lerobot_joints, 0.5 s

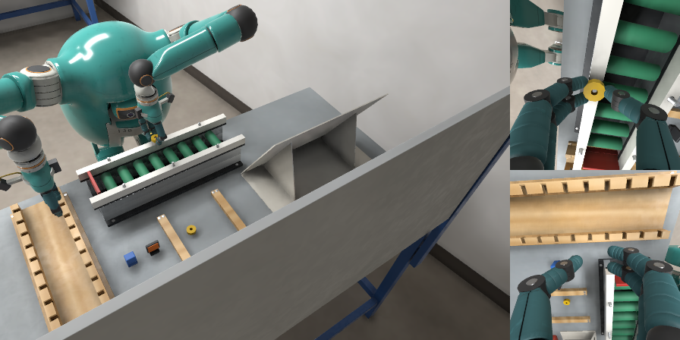R joints 127 89 -79 101 -69 101 41, 481 -320 184, 1 0 -100, -100 -2 -1, 31, tips 0 -25 145, 12 24 146, -12 24 146. L joints 148 47 -91 120 -59 74 106, 330 -2 127, -1 1 -100, 99 15 -1, 17, tips 0 18 145, 12 -17 146, -12 -15 146. Torso joints 387. Base. Camera 1206 -263 984, -53 39 -75, 55 84 5
{"right_j1.pos": 127.2, "right_j2.pos": 89.3, "right_j3.pos": -79.0, "right_j4.pos": 101.3, "right_j5.pos": -69.4, "right_j6.pos": 100.9, "right_j7.pos": 41.2, "right_grip.pos": 25, "right_thumb_x.pos": 0.0, "right_thumb_y.pos": -24.8, "right_thumb_z.pos": 145.5, "right_index_x.pos": 11.5, "right_index_y.pos": 24.0, "right_index_z.pos": 146.4, "right_middle_x.pos": -11.5, "right_middle_y.pos": 23.6, "right_middle_z.pos": 146.1, "left_j1.pos": 148.1, "left_j2.pos": 47.2, "left_j3.pos": -91.4, "left_j4.pos": 120.4, "left_j5.pos": -58.9, "left_j6.pos": 73.6, "left_j7.pos": 105.9, "left_grip.pos": 14, "left_thumb_x.pos": 0.0, "left_thumb_y.pos": 18.5, "left_thumb_z.pos": 144.7, "left_index_x.pos": 11.5, "left_index_y.pos": -17.0, "left_index_z.pos": 146.0, "left_middle_x.pos": -11.5, "left_middle_y.pos": -14.6, "left_middle_z.pos": 145.7, "t1.pos": 387.0, "forward.pos": 0.0, "left.pos": 0.0, "turn_left.pos": 0.0}

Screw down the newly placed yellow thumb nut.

{"right_j1.pos": 127.2, "right_j2.pos": 89.3, "right_j3.pos": -79.0, "right_j4.pos": 101.4, "right_j5.pos": -69.4, "right_j6.pos": 100.9, "right_j7.pos": 41.2, "right_grip.pos": 25, "right_thumb_x.pos": 0.0, "right_thumb_y.pos": -24.7, "right_thumb_z.pos": 145.5, "right_index_x.pos": 11.5, "right_index_y.pos": 24.1, "right_index_z.pos": 146.3, "right_middle_x.pos": -11.5, "right_middle_y.pos": 23.4, "right_middle_z.pos": 146.0, "left_j1.pos": 139.0, "left_j2.pos": 46.9, "left_j3.pos": -80.9, "left_j4.pos": 120.5, "left_j5.pos": -63.6, "left_j6.pos": 81.5, "left_j7.pos": 41.8, "left_grip.pos": 2, "left_thumb_x.pos": 0.0, "left_thumb_y.pos": -1.4, "left_thumb_z.pos": 135.7, "left_index_x.pos": 11.5, "left_index_y.pos": -1.9, "left_index_z.pos": 140.2, "left_middle_x.pos": -11.5, "left_middle_y.pos": -1.6, "left_middle_z.pos": 140.7, "t1.pos": 387.0, "forward.pos": -0.2, "left.pos": 0.1, "turn_left.pos": 0.0}
